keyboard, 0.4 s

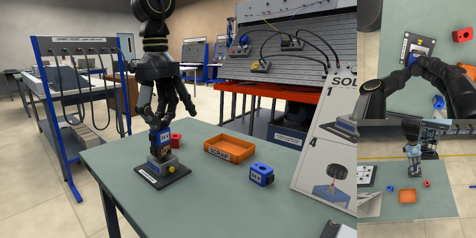R -53 172 489, 0 100 -1, 61 1 79, 18, tips 0 -22 175, 30 8 177, 0 19 177, -30 108 170. Camera 1135, -1 33 95, 100 4 0

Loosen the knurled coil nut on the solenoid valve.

> d1 r1 w3 q17 x15
